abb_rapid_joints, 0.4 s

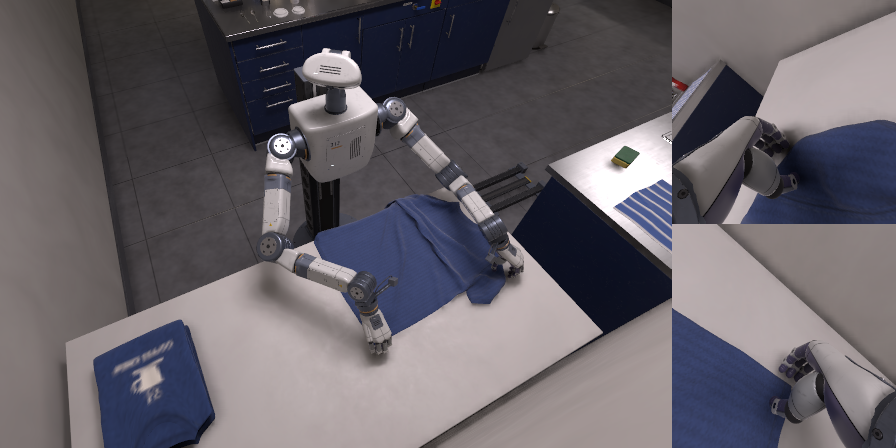R joints 61 29 -57 75 38 -69 39, 712 -189 16, 0 0 -100, 100 0 0, 37, tips 15 21 124, 21 74 125, 4 73 125, -12 74 122, -28 76 109. L joints 53 27 -35 69 14 -85 56, 714 336 16, 0 0 -100, -77 -64 0, 40, tips 16 -20 125, 21 -74 125, 4 -75 125, -13 -75 122, -28 -77 109. Torso joints 609. Base. Camera 996 -490 1183, -52 27 -81, 46 89 0
T_ROB_R: MoveAbsJ [60.7,29.2,-57.0,75.1,38.3,-69.2,38.6], vmax, fine, tool0;
T_ROB_R: g_MoveTo 37.5;
T_ROB_R: Set_thumb [14.7,20.9,124.0];
T_ROB_R: Set_index [21.0,73.5,125.0];
T_ROB_R: Set_middle [4.0,73.1,124.9];
T_ROB_R: Set_ring [-12.4,73.7,121.9];
T_ROB_R: Set_little [-27.6,76.3,109.2];
T_ROB_L: MoveAbsJ [52.8,27.1,-35.0,69.2,13.9,-85.2,55.7], vmax, fine, tool0;
T_ROB_L: g_MoveTo 39.5;
T_ROB_L: Set_thumb [15.5,-19.9,124.5];
T_ROB_L: Set_index [21.0,-74.3,125.2];
T_ROB_L: Set_middle [3.5,-74.6,125.4];
T_ROB_L: Set_ring [-12.8,-74.7,121.9];
T_ROB_L: Set_little [-27.7,-76.8,109.4];
Set_torso [609.2];
Set_base [0.0,0.0,0.0];

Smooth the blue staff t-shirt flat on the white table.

T_ROB_R: MoveAbsJ [60.5,29.1,-57.1,74.6,38.1,-68.8,38.6], vmax, fine, tool0;
T_ROB_R: g_MoveTo 28.4;
T_ROB_R: Set_thumb [15.9,29.7,122.5];
T_ROB_R: Set_index [21.0,69.4,124.5];
T_ROB_R: Set_middle [4.0,70.4,124.4];
T_ROB_R: Set_ring [-12.4,68.7,121.9];
T_ROB_R: Set_little [-27.6,70.3,109.2];
T_ROB_L: MoveAbsJ [52.8,26.8,-35.1,68.5,13.8,-84.7,55.7], vmax, fine, tool0;
T_ROB_L: g_MoveTo 30.4;
T_ROB_L: Set_thumb [15.6,-28.3,123.3];
T_ROB_L: Set_index [21.0,-70.4,124.5];
T_ROB_L: Set_middle [4.0,-72.6,124.9];
T_ROB_L: Set_ring [-12.8,-68.7,121.9];
T_ROB_L: Set_little [-27.7,-70.8,109.4];
Set_base [-0.1,0.0,0.0];
